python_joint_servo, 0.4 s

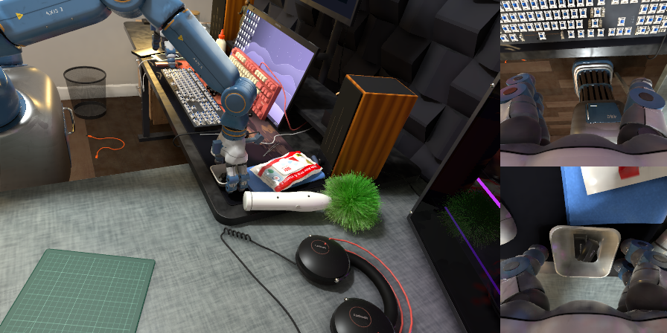R joints -8 61 -50 76 31 51 51, 544 -360 28, 0 0 -100, 0 -100 0, 91, tips 0 -58 116, 15 56 118, -16 55 117. L joints -22 36 -11 95 -16 55 114, 494 85 176, 0 0 -100, 0 -100 0, 115, tips 0 72 116, 15 -71 117, -15 -71 117. Torso joints 100. Camera 215 -976 583, 43 67 -60, 89 -43 16
right.servo_j([-0.132, 1.065, -0.880, 1.334, 0.544, 0.885, 0.882])
right.gripper.move(0.091)
right.move_thumb(0.000, -0.058, 0.116)
right.move_index(0.015, 0.056, 0.118)
right.move_middle(-0.016, 0.055, 0.117)
left.servo_j([-0.391, 0.632, -0.184, 1.657, -0.283, 0.965, 1.983])
left.gripper.move(0.115)
left.move_thumb(0.000, 0.072, 0.116)
left.move_index(0.015, -0.071, 0.117)
left.move_middle(-0.015, -0.071, 0.117)
torso.move(0.100)

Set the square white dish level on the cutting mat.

right.servo_j([-0.133, 1.065, -0.881, 1.336, 0.544, 0.885, 0.882])
right.gripper.move(0.080)
right.move_thumb(0.000, -0.053, 0.116)
right.move_index(0.015, 0.052, 0.118)
right.move_middle(-0.016, 0.049, 0.117)
